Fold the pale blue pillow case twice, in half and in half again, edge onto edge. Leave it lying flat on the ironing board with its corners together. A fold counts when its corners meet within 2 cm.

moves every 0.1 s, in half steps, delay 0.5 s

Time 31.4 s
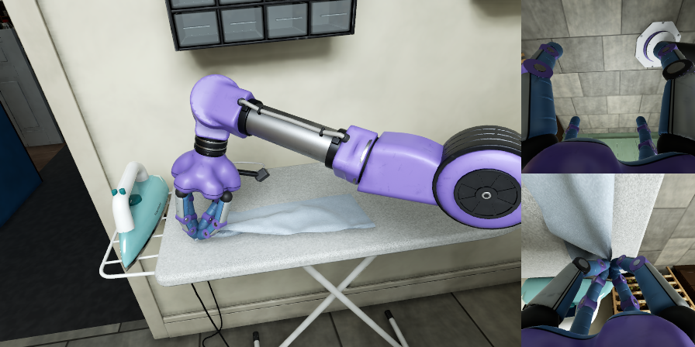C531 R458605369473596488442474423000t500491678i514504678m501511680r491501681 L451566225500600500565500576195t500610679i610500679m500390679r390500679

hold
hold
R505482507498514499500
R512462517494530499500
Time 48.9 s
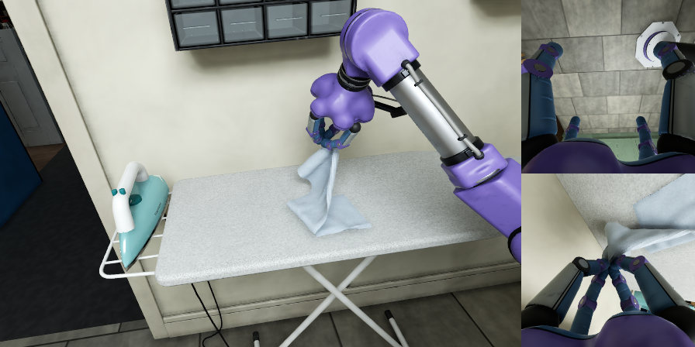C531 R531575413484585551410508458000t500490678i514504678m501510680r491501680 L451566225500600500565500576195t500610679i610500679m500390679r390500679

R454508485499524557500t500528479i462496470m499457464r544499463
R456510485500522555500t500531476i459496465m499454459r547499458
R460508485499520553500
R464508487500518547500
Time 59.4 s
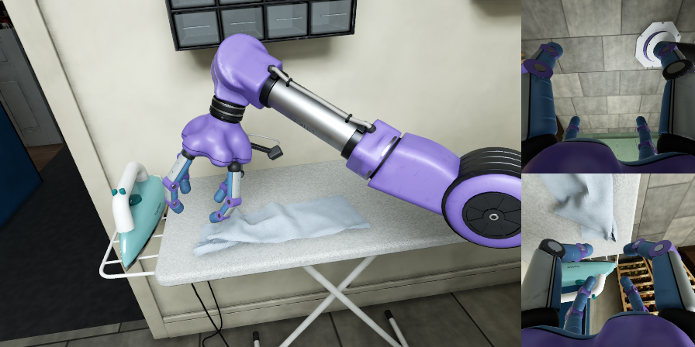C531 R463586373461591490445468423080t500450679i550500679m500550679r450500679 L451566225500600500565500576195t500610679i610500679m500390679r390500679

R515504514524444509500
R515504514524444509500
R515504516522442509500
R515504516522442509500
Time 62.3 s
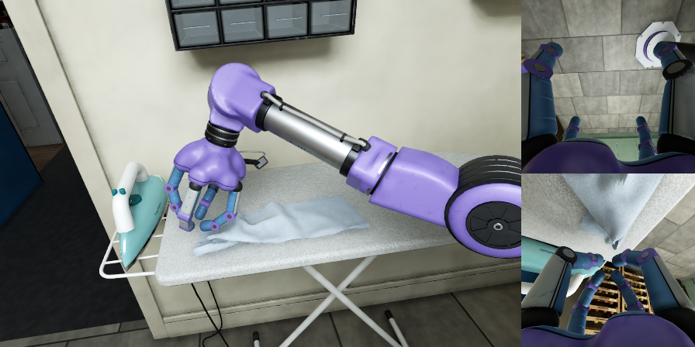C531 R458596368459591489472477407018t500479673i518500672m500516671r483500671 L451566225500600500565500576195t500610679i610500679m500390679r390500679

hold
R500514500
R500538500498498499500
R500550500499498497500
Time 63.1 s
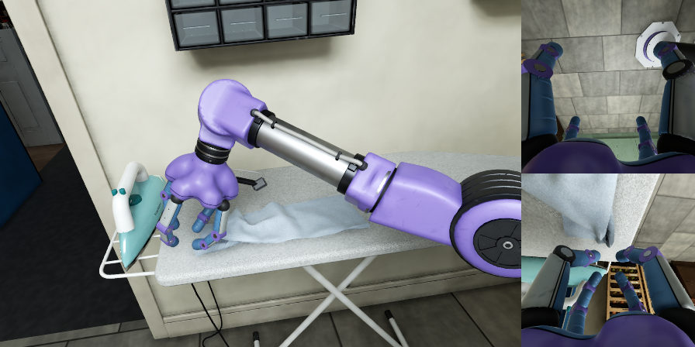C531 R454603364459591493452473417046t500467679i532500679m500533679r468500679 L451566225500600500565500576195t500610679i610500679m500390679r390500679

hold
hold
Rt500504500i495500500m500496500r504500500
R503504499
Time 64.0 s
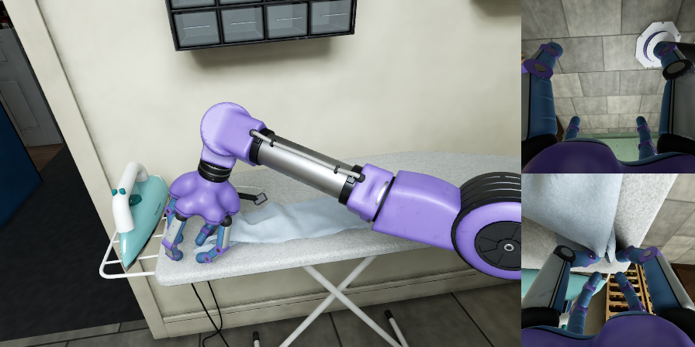C531 R454610364460592494452473417042t500470678i531500679m500531679r469500679 L451566225500600500565500576195t500610679i610500679m500390679r390500679

R503508499t500504500i495500500m500495500r505500500
R503508499t500504501i495500500m500495500r505500500
R503508499t500503501i495500500m500495500r505500500
R503508499t500503501i495500500m500495500r505500500
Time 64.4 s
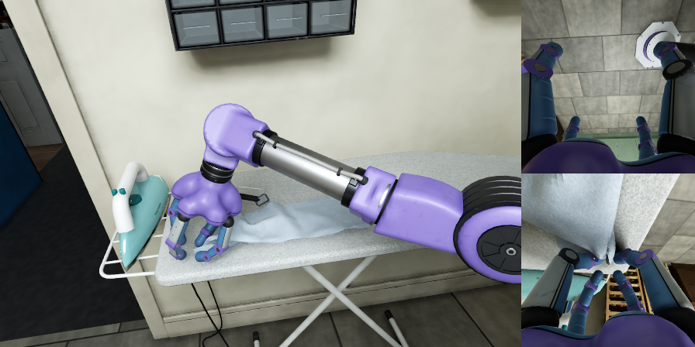C531 R455610365459591494452473417032t500475679i525500679m500526679r473500679 L451566225500600500565500576195t500610679i610500679m500390679r390500679

R504510497t500504501i494500500m500494500r505500500
Rt500504501i494499500m500494500r506500500
R504510497t500504501i494499500m500494500r506500500
Rt500501500i493499499m500494499r506500499
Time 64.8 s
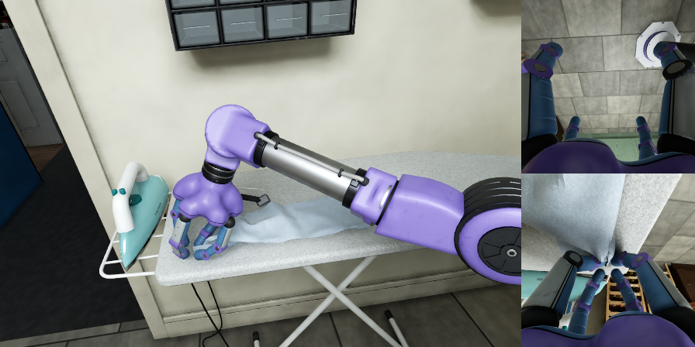C531 R456610365459591494452473417019t500482678i519500679m500520679r479500679 L451566225500600500565500576195t500610679i610500679m500390679r390500679

R504512497t500499499i498498498m500493499r506500499
R504512495t500499499m500492499r507500499
R505512498m500491501
R505512498i498498499m500490499r509501500
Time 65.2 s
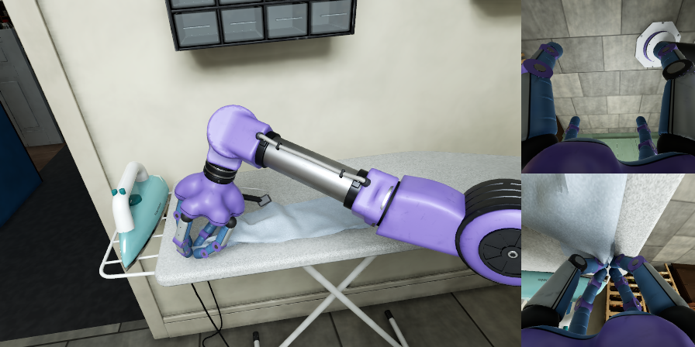C531 R456611365459591494452473416008t500487679i514502680m500514680r485500679 L452566225500600500565500576195t500610679i610500679m500390679r390500679

Ri498498499r510501499
Rt500504498i491497495m500484492r516501494
Rt500516491i474498483m500466479r531501477
Rt500526481i460498468m500451462r545502459
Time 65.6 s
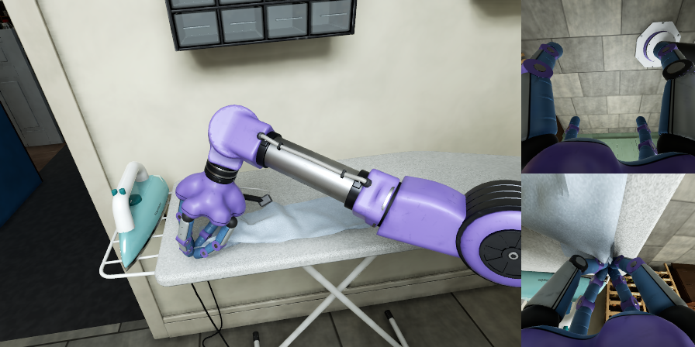C531 R457611365459591494452473416005t500487678i513502680m500511681r488499681 L451566225500600500565500576195t500610679i610500679m500390679r390500679

Rt500530478i455498462m500447455r548503453
Rr548503455
Rr548503456
hold
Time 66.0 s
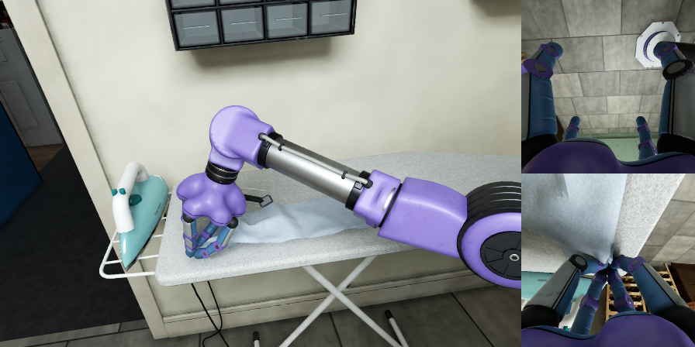C531 R457611365459591494452473417002t500487678i514502679m500508683r490498684 L451566225500600500565500576195t500610679i610500679m500390679r390500679

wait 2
R506482505495506502500
R514462511489512504500
R522438519488516507500
R526428524489520510500t500526482i460497467m500451461r544503461
R534424534491524509500t500528479i456497463m500448455r548503456
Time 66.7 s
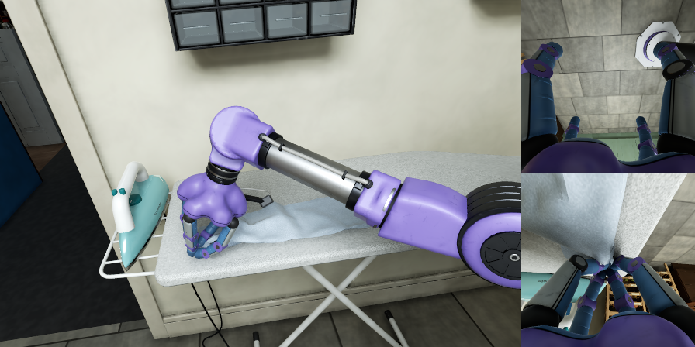C531 R457611365459591494452473417000t500489677i512503678m500506682r491497681 L451566225500600500565500576195t500610679i610500679m500390679r390500679

R540424541493528510500
R545426549496532509500
R547432549498534508500
R550436553500536509500
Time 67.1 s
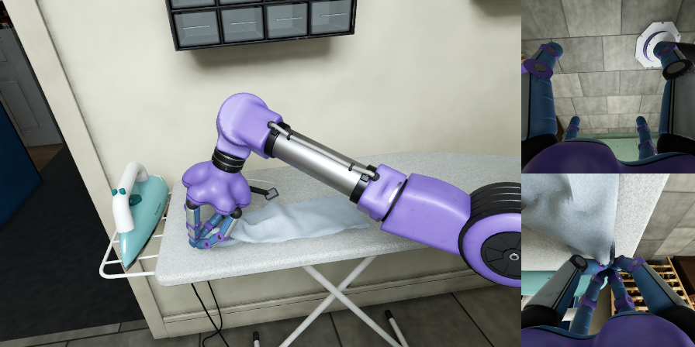C531 R460602368455589492446466423000t500489677i512503679m500506682r491497681 L451566225500600500565500576195t500610679i610500679m500390679r390500679

R552440554500536509500
R553448556501538507500
R552454554503538508500
R545464549503534508500
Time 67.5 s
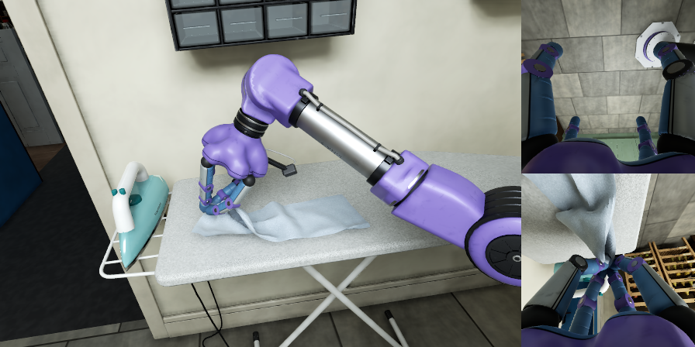C531 R469586377447585500433458438000t500489677i512503678m500507682r491497681 L451566225500600500565500576195t500610679i610500679m500390679r390500679

R540470541502528505500
R532474535502524505500
R526478528502520505500t500524484i462497471m500454465r542503465
R516488517501512503500t500519488i469497478m500461473r535503473
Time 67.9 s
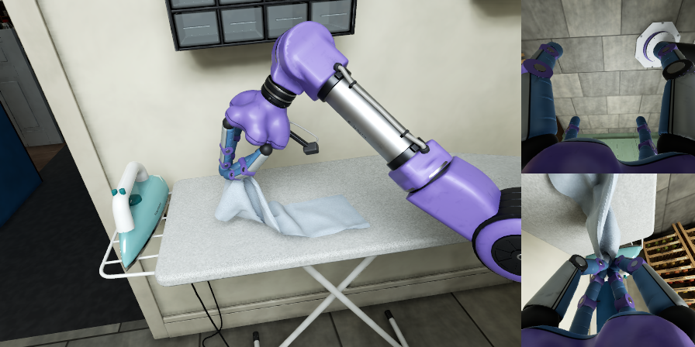C531 R480574389444581515422454458000t500489677i512503678m500507682r491497681 L451566225500600500565500576195t500610679i610500679m500390679r390500679

Rt500513492i477497485m500470481r527503481
Rt500512493i478497486m500471482r526502482
hold
R500500500t500513493
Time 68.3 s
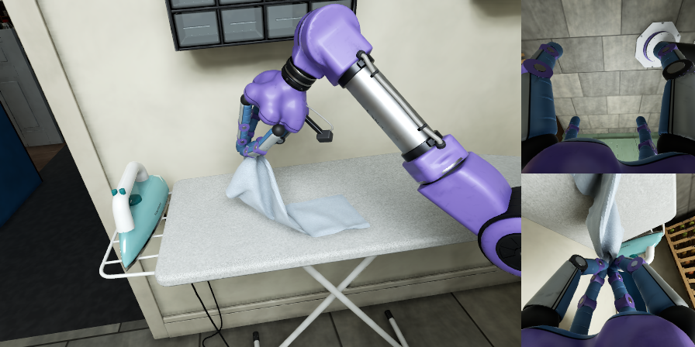C531 R487568397444579526418451472000t500489677i512503678m500507682r491497681 L451566225500600500565500576195t500610679i610500679m500390679r390500679

hold
hold
hold
hold
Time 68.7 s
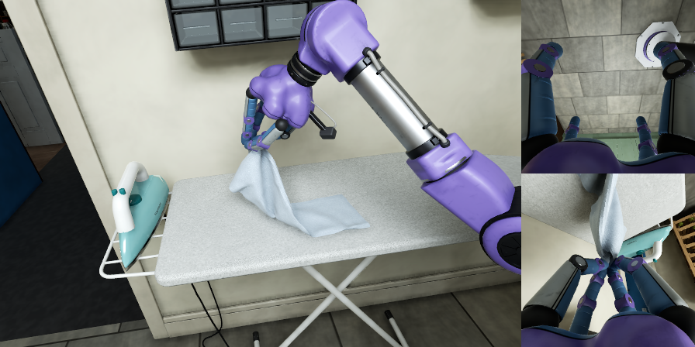C531 R489567399445578529417450476000t500488677i512503679m500507683r490497681 L451566225500600500565500576195t500610679i610500679m500390679r390500679

hold
hold
hold
hold
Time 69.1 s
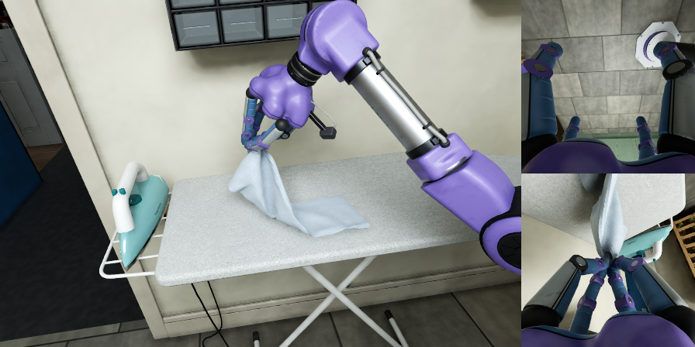C531 R489567399445578529417450476000t500489677i512503679m500507683r490497681 L451566225500600500565500576195t500610679i610500679m500390679r390500679

hold
hold
hold
R489516504503498495500
R475532510505496489500
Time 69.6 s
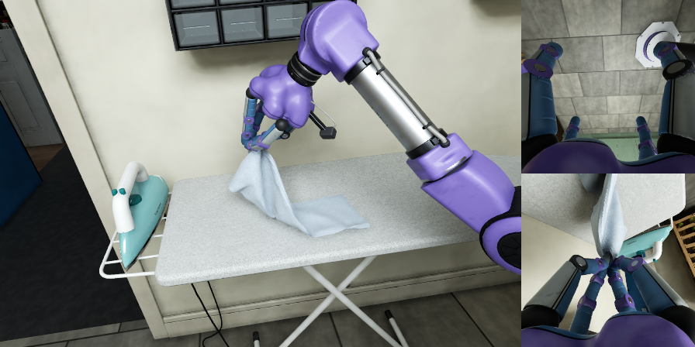C531 R489567399445578529417450476000t500489677i512503679m500507683r490497681 L451566225500600500565500576195t500610679i610500679m500390679r390500679

R463546513505496485500t500514491i475497484m500468480r529503480
R462552515505500485500t500517489i471497480m500463476r533503476
R473560514503504484500t500520487i467497476m500459471r538503471
R491560514504508482500t500523484i463497471m500455466r541503466
R523548511502516483500t500526481i460497467m500451460r545503461
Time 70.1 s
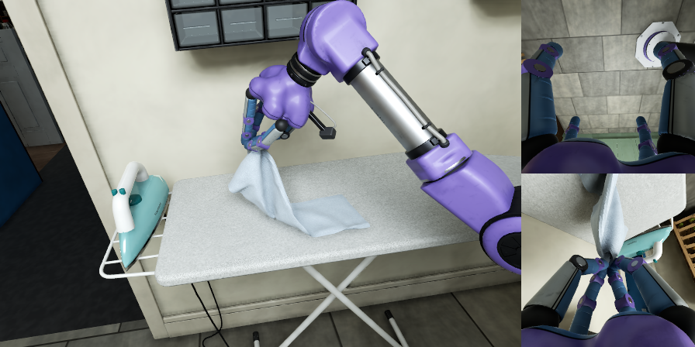C531 R488569400447579530416453474000t500489677i512503679m500507683r490497681 L452566225500600500565500576195t500610679i610500679m500390679r390500679

R551530505500524487500t500529478i456497462m500447455r548503456
R569516500498530490500t500527481i459497466m500450459r545503461
R571508496497534492500t500522485i465497474m500457468r539503469
R565504498496534494500t500524483i462497469m500453463r542502464
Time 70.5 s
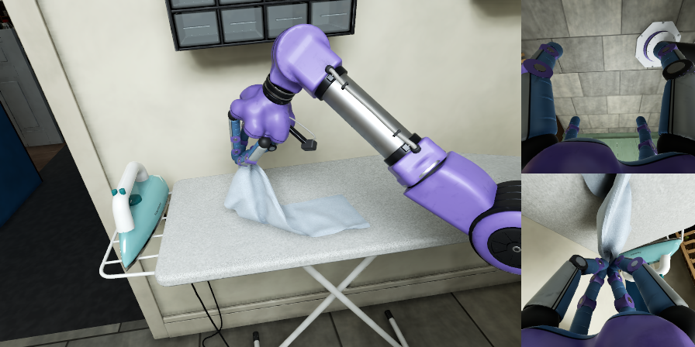C531 R482579403455583531411462473000t500488677i512503679m500507683r490497681 L451566225500600500565500576195t500610679i610500679m500390679r390500679

R558504499497534496500t500527480i458497465m500449458r546502459
R551504500496530498500t500528479i457497463m500447455r548503457
R540502499496526498500
R525502499
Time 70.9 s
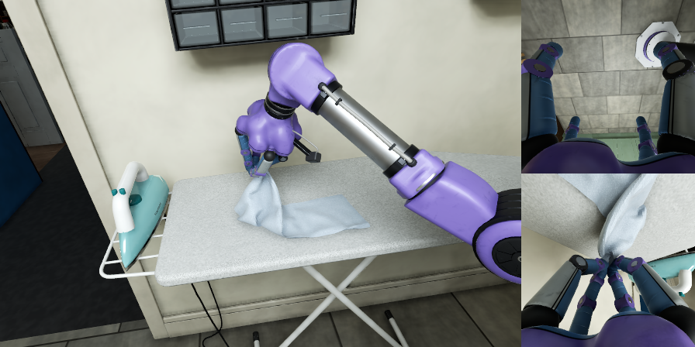C531 R493587404470588538405472490000t500489677i512503679m500507683r491498681 L451566225500600500565500576195t500610679i610500679m500390679r390500679

R507500499498506499500t500526481i459497466m500450459r545502461
R500500500t500521486i466497475m500457469r538503470
Rt500516491i473497482m500466478r531503478
Rt500512493i478497486m500471482r526503482
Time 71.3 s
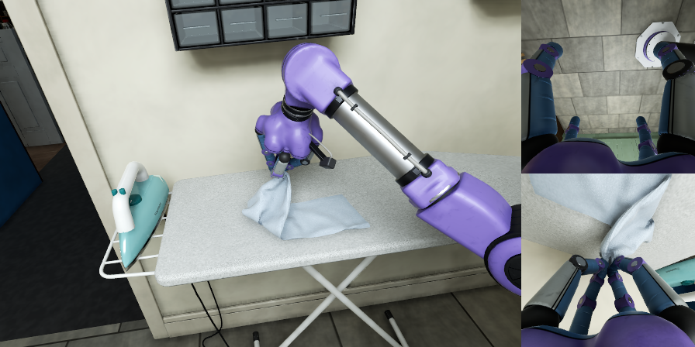C531 R505587404481589541405473513000t500489677i512503679m500507682r491497681 L451566225500600500565500576195t500610679i610500679m500390679r390500679

hold
hold
hold
R518502500497516505500
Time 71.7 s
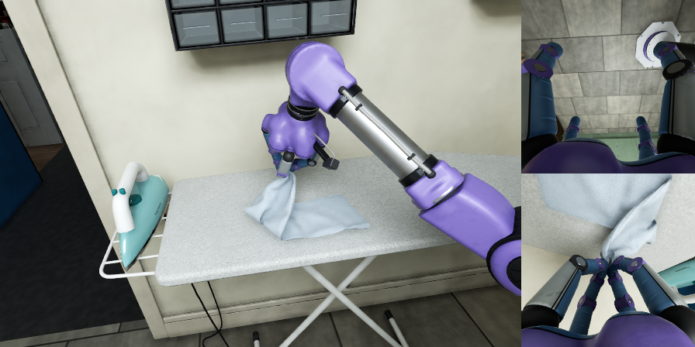C531 R507588404483589541405474518000t500489677i512503679m500507683r490498681 L451566225500600500565500576195t500610679i610500679m500390679r390500679

R539506501497534512500
R555510502494548517500t500514491i475497484m501468480r529502480
R560512500493554519500t500517489i471497480m501463476r533502476
R564514500492558521500t500520487i467497476m501459471r538502472
R566516496492560521500t500523484i463497472m501455466r541503467
R564520491492560521500t500526481i460497467m501451460r545503462
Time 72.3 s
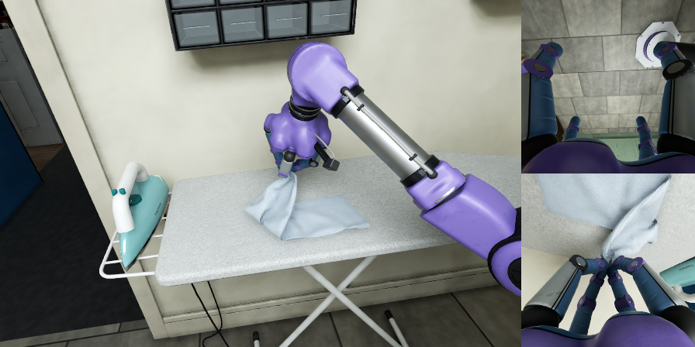C531 R511588404484589542409470529000t500489677i512503679m499507683r490498681 L451566225500600500565500576195t500610679i610500679m500390679r390500679

R560524482490560520500t500528479i457497463m501447455r548503457
R556528476490560520500
R551530472490560520500
R546532464490558520500
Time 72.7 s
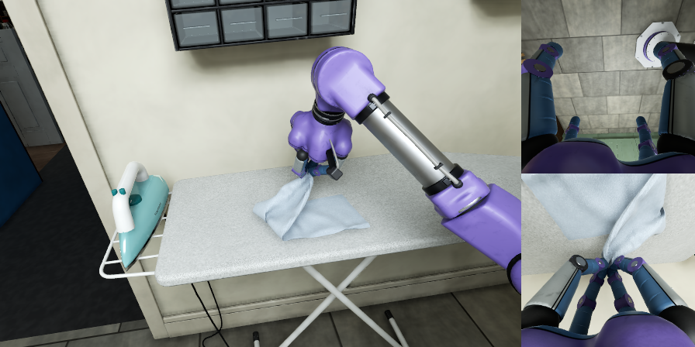C531 R524591404488589543434460564000t500489677i512503679m499507682r490497681 L451566225500600500565500576195t500610679i610500679m500390679r390500679

R542532463491558522500
R540532459490560522500
R534532457490558522500
R528528456490554520500
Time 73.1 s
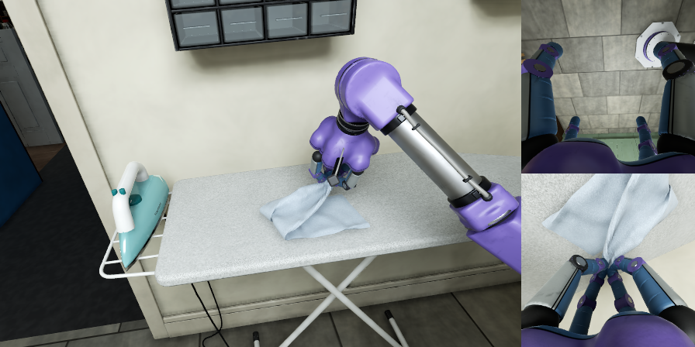C531 R537596399493591542474458587000t500489677i512503678m500507682r491497680 L451566225500600500565500576195t500610679i610500679m500390679r390500679

R524526459491550518500
R518522462490542515500
R515518469491536514500
R509510482495522506500
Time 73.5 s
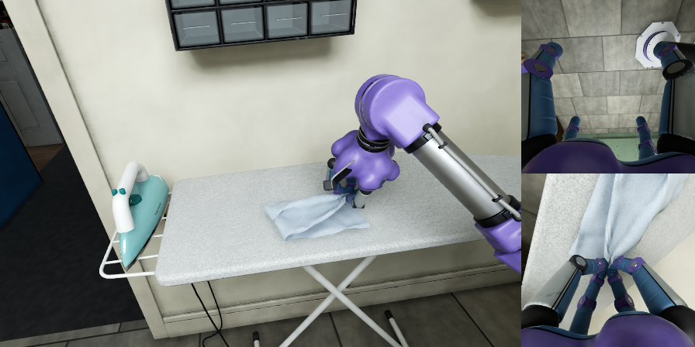C531 R545603390495592538519463591000t500489677i512503678m499507682r491497681 L451566225500600500565500576195t500610679i610500679m500390679r390500679

hold
R498500499500500500500t500526481i460497466m501450459r545503461
Rt500521486i466497474m501457469r539503470
Rt500516491i473497482m501466478r531503478
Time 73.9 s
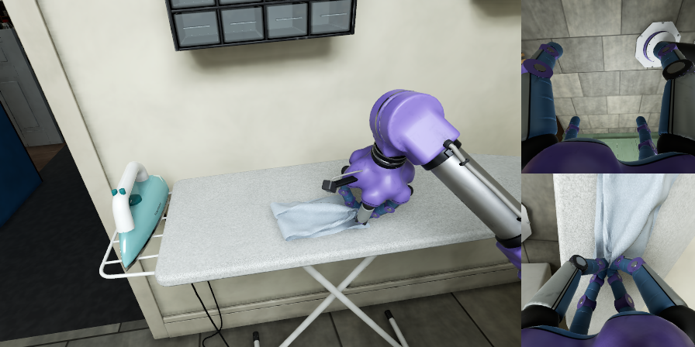C531 R549607382496594535548471583000t500489677i511503678m499507682r491497681 L451566225500600500565500576195t500610679i610500679m500390679r390500679

Rt500512493i478497486m501471482r526503482
R497496501
R491490500
R486488498
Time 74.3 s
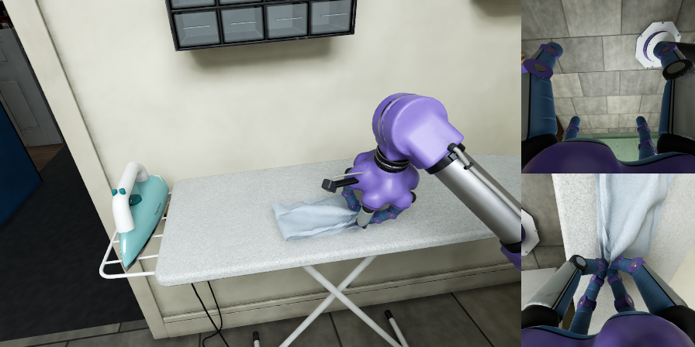C531 R550608381496594534554474580000t500489677i512503679m499507683r490498681 L451566225500600500565500576195t500610679i610500679m500390679r390500679

R479490497
R479496497
R481504498
R487512498
R498514499
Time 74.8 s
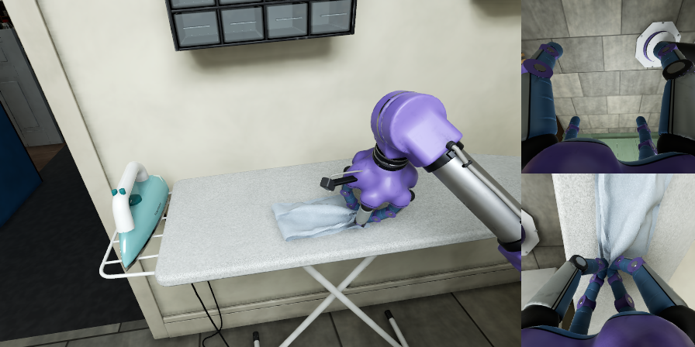C531 R548607381496594534554473580000t500489677i512503679m499507683r490498681 L451566225500600500565500576195t500610679i610500679m500390679r390500679

R504512500
hold
hold
hold
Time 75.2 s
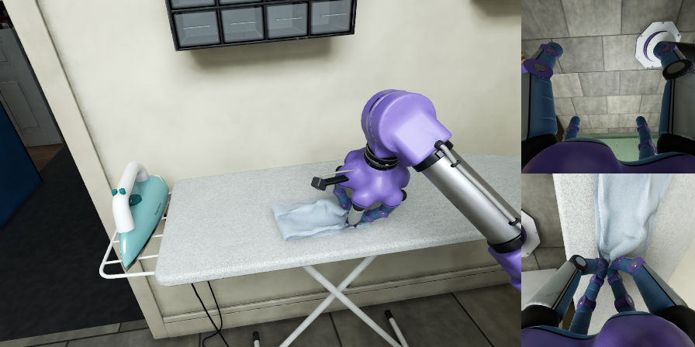C531 R544607380496594534554474580000t500489677i512503679m499507683r490498681 L451566225500600500565500576195t500610679i610500679m500390679r390500679

R509500500
R516500499
R521500499
R520500501
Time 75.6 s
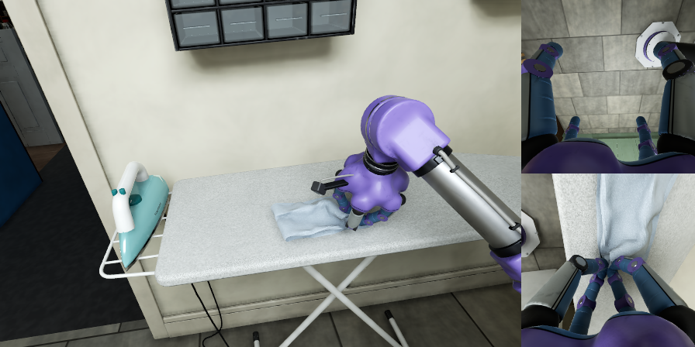C531 R545609380496594534554473580000t500489677i512503679m499507683r490498681 L451566225500600500565500576195t500610679i610500679m500390679r390500679

R513500500
hold
R498500499
hold
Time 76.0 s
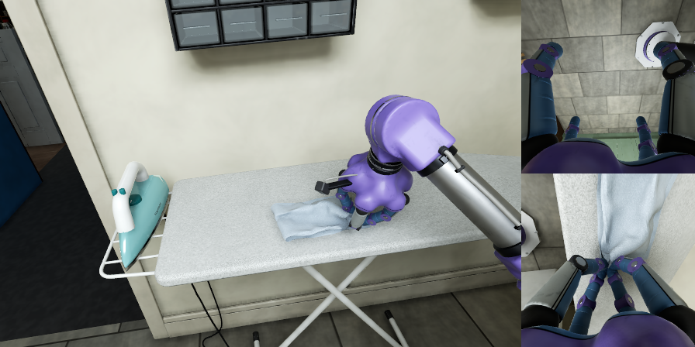C531 R547609380496594534554474580000t500489677i512503679m499507683r490498681 L451566225500600500565500576195t500610679i610500679m500390679r390500679

hold
hold
Rt500509494i482497488m501476485r522502485
Rt500494498i500497495m501497494r502502493
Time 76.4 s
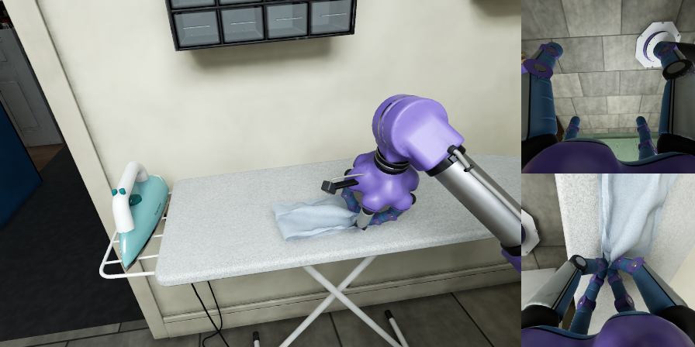C531 R549609380496594534554473580000t500489677i512503679m499507683r490498681 L451566225500600500565500576195t500610679i610500679m500390679r390500679

Rt500480501i520497499m501523498r478502499
Rt500474503i527497501m501530497r471503499
Rt500476503i527499503m500531500
Rt500488501i515499502m500520500
Rm500509500
hold
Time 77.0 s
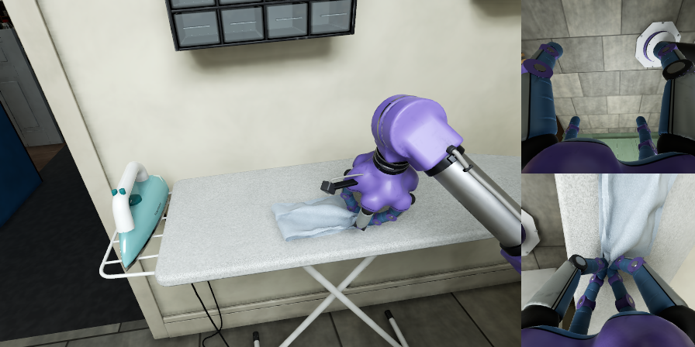C531 R549609380496594534554474580000t500488677i512503678m499507682r489497680 L451566225500600500565500576195t500610679i610500679m500390679r390500679

hold
hold
hold
hold
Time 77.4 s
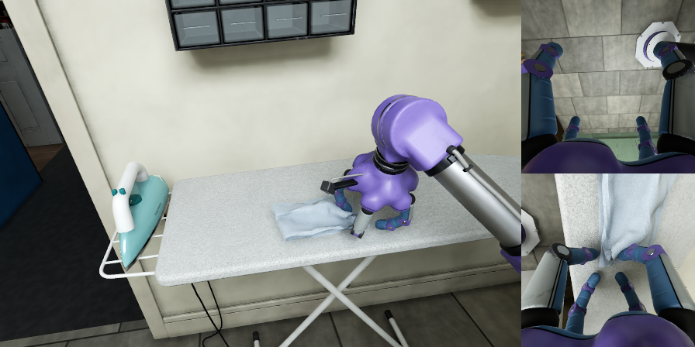C531 R549609380496594534554474580058t500460679i539500679m500538679r462500679 L451566225500600500565500576195t500610679i610500679m500390679r390500679

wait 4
R500498500
hold
R500494500
R500490500
R500484500
R500480500
R500472500
R500466500
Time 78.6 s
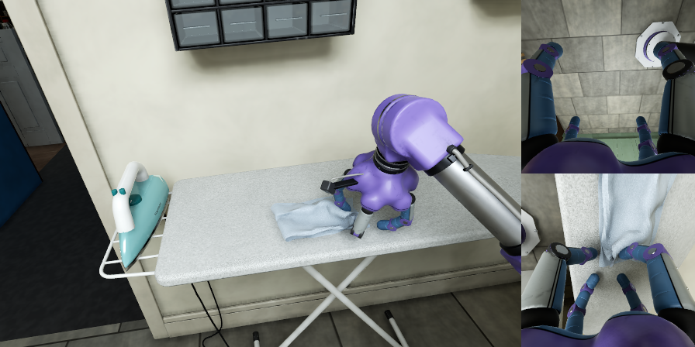C531 R549608380496594534554474580060t500460679i540500679m500540679r460500679 L451566225500600500565500576195t500610679i610500679m500390679r390500679

R498466504501486498500
R497478507501458494500
R496488509500436491500
R495492511502430492500
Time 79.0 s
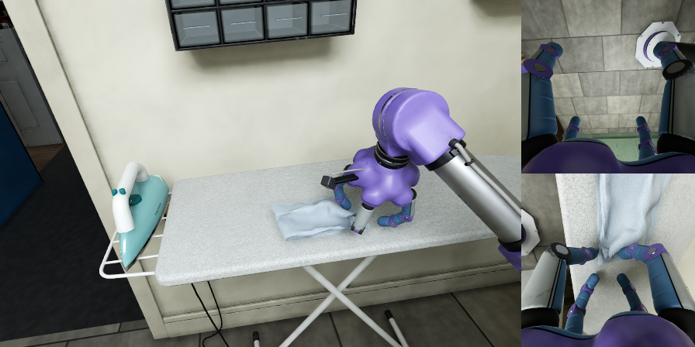C531 R549605380496594534554474580060t500460679i540500679m500540679r460500679 L451566225500600500565500576195t500610679i610500679m500390679r390500679

R493492510503430493500
R493492510504430491500
R493490510504430491500
R493490510504430491500
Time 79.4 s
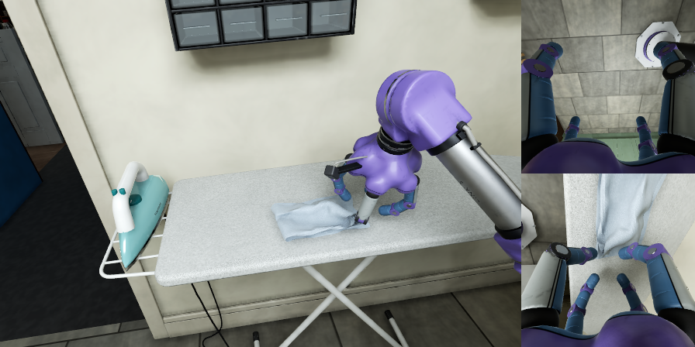C531 R548599381492594533536472589060t500460679i540500679m500540679r460500679 L451566225500600500565500576195t500610679i610500679m500390679r390500679

R493490510505430494500
R491492509505430494500
R492492507505430494500
R492492507507430495500
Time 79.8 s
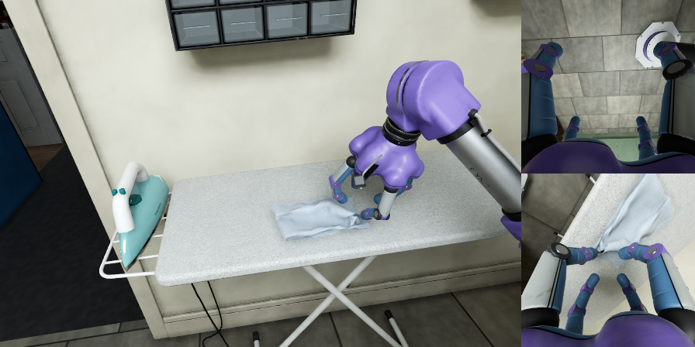C531 R546597383482594529485469594060t500460679i540500679m500540679r460500679 L451566225500600500565500576195t500610679i610500679m500390679r390500679

R493492510506428496500
R493492510506428496500
R493492510508430497500
R491494509508430497500
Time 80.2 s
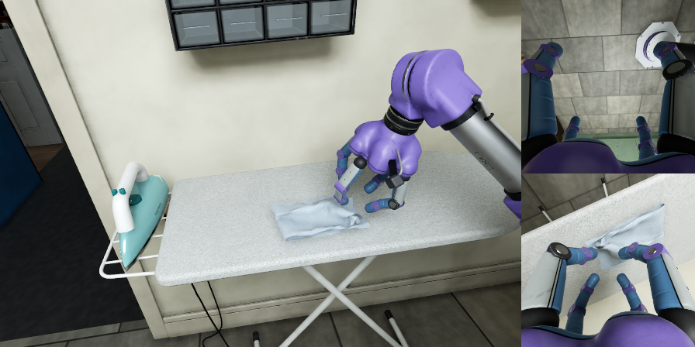C531 R544595384474594521440468573060t500460679i540500679m500540679r460500679 L451566225500600500565500576195t500610679i610500679m500390679r390500679

R493494510507430499500
R493494510508430502500
R493494510508430502500
R493496510510430503500
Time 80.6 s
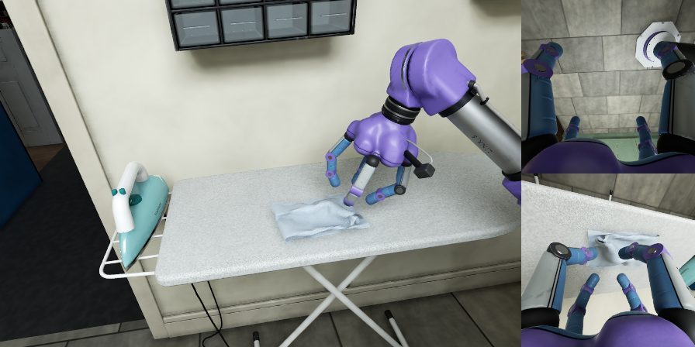C531 R543593386469595511411468531060t500460679i540500679m500540679r460500679 L451566225500600500565500576195t500610679i610500679m500390679r390500679

R492494512509430504500
R493494510509430504500
R493494510510430507500
R493496510511430510500
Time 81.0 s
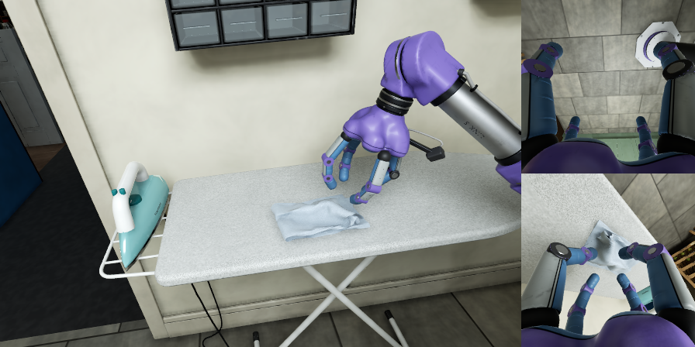C531 R541592387467594501406467487060t500460679i540500679m500540679r460500679 L451566225500600500565500576195t500610679i610500679m500390679r390500679

R495496511511432510500
R493496510511432510500
R491496509511432510500
R493496510512432512500
